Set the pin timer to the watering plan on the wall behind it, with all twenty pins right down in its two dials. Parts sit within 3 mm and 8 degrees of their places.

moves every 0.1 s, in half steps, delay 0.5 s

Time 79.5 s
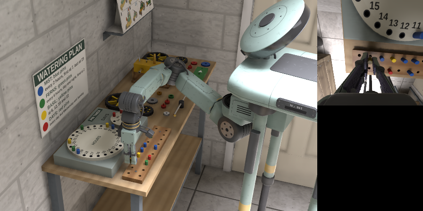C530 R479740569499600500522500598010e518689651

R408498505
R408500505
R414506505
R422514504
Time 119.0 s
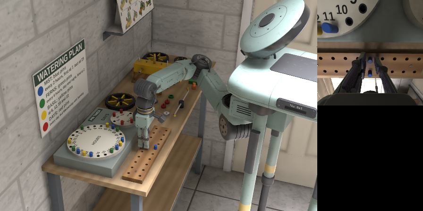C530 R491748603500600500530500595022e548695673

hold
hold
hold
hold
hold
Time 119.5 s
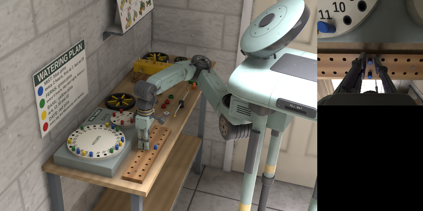C530 R491749603500600500530500595022e548696673

R500492500
R500476500
R494456500
R486438504e498466487
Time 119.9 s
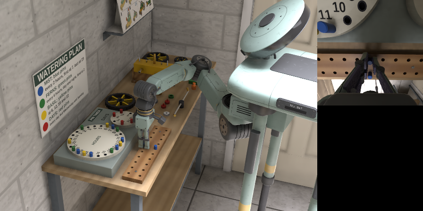C530 R491749603500600500530500595011e548696673

R471432506
R450438509
R431452512
R420468516
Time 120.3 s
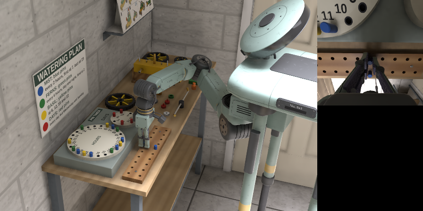C530 R491747603500600500530500595010e548695673

R420484516
R426502515
R448516511
R476522506
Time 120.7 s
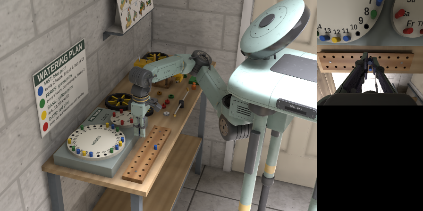C530 R485734605500600500530500595010e545689670

R496518502
R500510500
R500504500
hold
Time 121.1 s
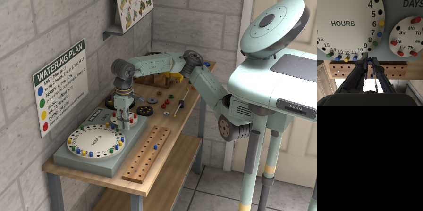C530 R469730608501600500530500595010e536688665

hold
R501504498
R501508498
R500512500
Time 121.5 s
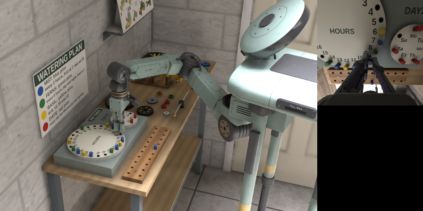C530 R466733609500600500530500595010e535689664

R500516500
R500518500
R500516500
R500510500
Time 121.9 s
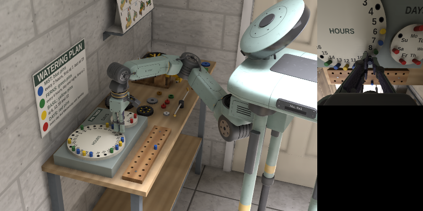C530 R466734608500600500530500595010e535690665

hold
hold
R500502500500500500510
R500502500500500500507
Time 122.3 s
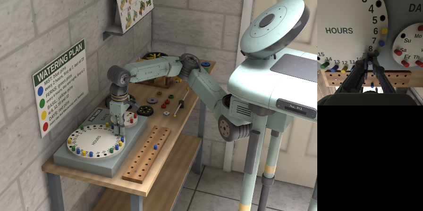C530 R466737608500600500530500595010e534691665

hold
R500500500
R500490500500500500505
R500474500
R513460498500496500500
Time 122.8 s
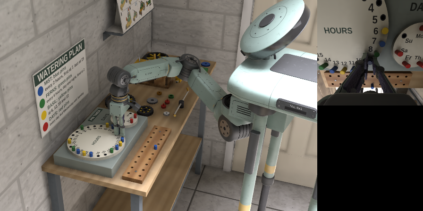C530 R466738608500600500530500595011e535692665

R533456492500492500500
R557470486500488500500
R573494483501486498500
R581512483501484498500
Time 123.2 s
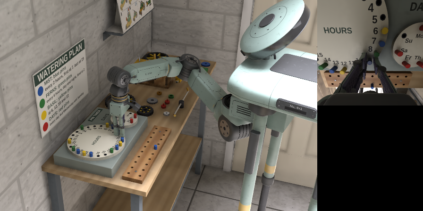C530 R466737609500600500530500595017e535692665

R582524481498486499500
R582530481498486499500e540514524
R579536482498486499500e537516521
R568544482500486497500e528520519
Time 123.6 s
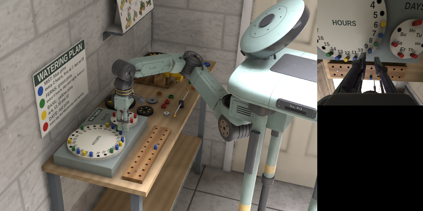C530 R472729607499600500525500597022e538688666

R557556486500486497500
R539556492498488499500
R518548497
R504534498
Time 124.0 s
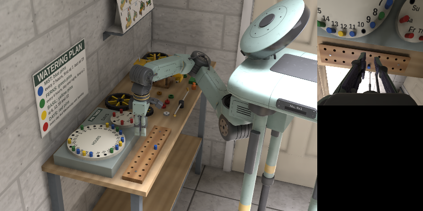C530 R489734603499600500515500599022e546690671

R500520500
R500508500
hold
hold
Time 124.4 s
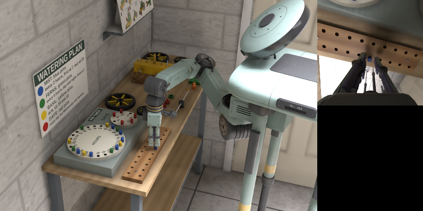C530 R501744600500600500505500600022e551696674

R501500498
R503500500500500500478
R503500500
hold
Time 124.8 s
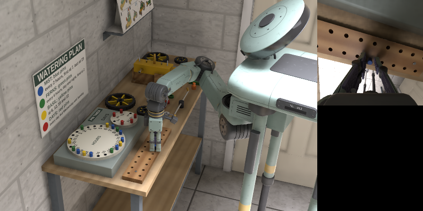C530 R502749600500600500504500600022e551698675

hold
hold
hold
R500498500
R500484500
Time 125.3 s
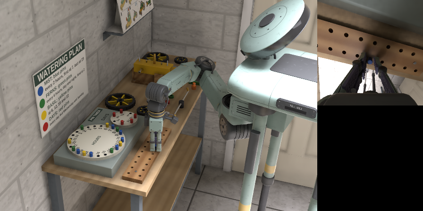C530 R502749600500600500504500600017e552698675

R498468499
R490448494
R475436486
R448436471
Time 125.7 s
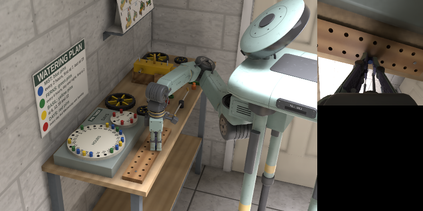C530 R502749600500600500504500600011e552698675

R423446457
R405460447
R402474445502500501500
R401480443
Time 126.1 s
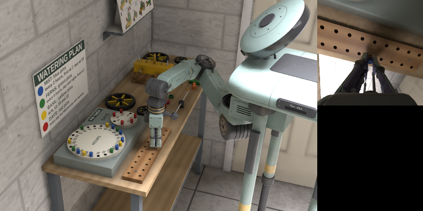C530 R502743599500600500504500600011e551695674

R400482445
R398482443
R403488447
R423512457
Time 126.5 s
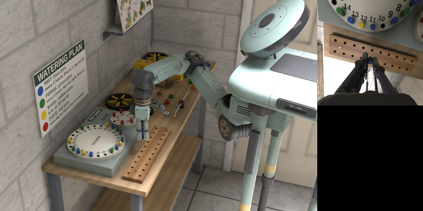C530 R487731591501600500504500600011e536687665

R453536475
R477540490
R491530498e499506502
R500516500e503502505
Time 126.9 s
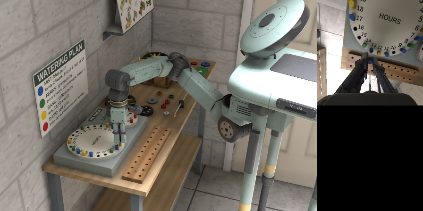C530 R466726580501600500504500600011e519684650

Re503502505
hold
hold
hold
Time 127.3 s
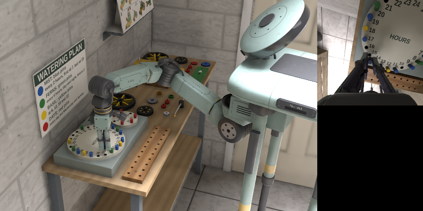C530 R454731573500600500504500600011e511686641

R501502498
R504502498
R504504498
R503506500
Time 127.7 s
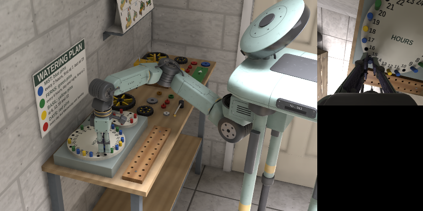C530 R454733573500600500504500600011e511687642

R500512500
R500516500
R500518500
R500516500
R500510500
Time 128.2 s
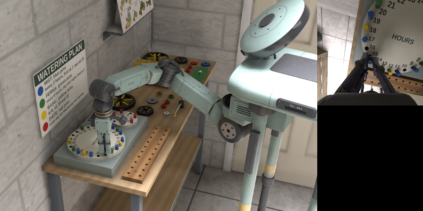C530 R455734573500600500504500600011e511687642

hold
hold
R500502500500500500510
R500502500500500500506
